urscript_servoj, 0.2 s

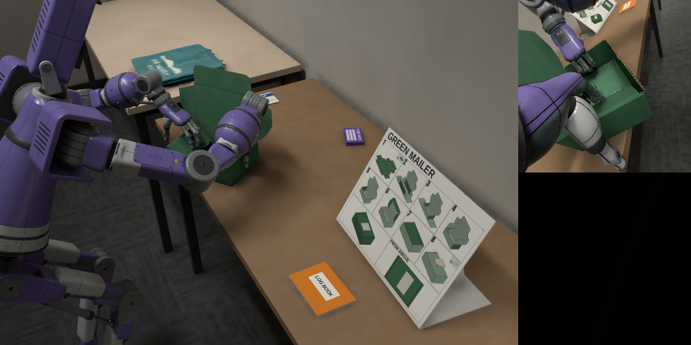R joints 91 33 -44 73 77 -104 -80, 558 -211 816, 8 -26 -96, -34 90 -27, 4, tips 14 37 124, 21 56 125, 3 57 124, -14 56 122. L joints 79 34 -48 113 68 -75 -7, 471 17 838, -2 -5 -100, -37 93 -4, 96, tips 15 12 123, 21 -97 126, 4 -106 125, -12 -107 121. Torso joints 332. Base. Camera -275 -1450 1818, 48 67 -57, 78 -62 -7
servoj([1.5870, 0.5697, -0.7605, 1.2741, 1.3508, -1.8142, -1.4022]) # right
rq_move(244) # right
set_thumb([0.014, 0.037, 0.124]) # right
set_index([0.021, 0.056, 0.125]) # right
set_middle([0.003, 0.057, 0.124]) # right
set_ring([-0.014, 0.056, 0.122]) # right
servoj([1.3849, 0.5955, -0.8419, 1.9773, 1.1897, -1.3109, -0.1225]) # left
rq_move(0) # left
set_thumb([0.015, 0.012, 0.123]) # left
set_index([0.021, -0.097, 0.126]) # left
set_middle([0.004, -0.106, 0.125]) # left
set_ring([-0.012, -0.107, 0.121]) # left
set_torso([0.332])
set_base([0.000, 0.000, 0.0000])

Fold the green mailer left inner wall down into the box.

servoj([1.5852, 0.5682, -0.7663, 1.2744, 1.3419, -1.8103, -1.4009]) # right
rq_move(254) # right
set_thumb([0.020, 0.076, 0.103]) # right
set_index([0.020, 0.038, 0.117]) # right
set_middle([0.004, 0.052, 0.122]) # right
set_ring([-0.014, 0.053, 0.120]) # right
servoj([1.3859, 0.5959, -0.8425, 1.9751, 1.1904, -1.3122, -0.1243]) # left
set_index([0.021, -0.092, 0.127]) # left
set_base([0.000, 0.000, -0.0002])
